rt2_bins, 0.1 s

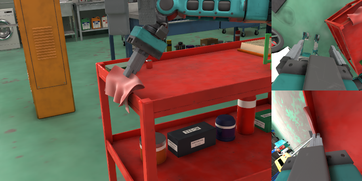R 559 -359 871, 42 42 -80, -57 -56 -59, 2. L 403 -74 1047, 0 0 -100, 0 -100 0, 94. Camera 215 338 1094, 40 -85 -33, -91 -40 -7

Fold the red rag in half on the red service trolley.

0 126 126 125 132 124 128 255 128 128 128 128 128 128 0
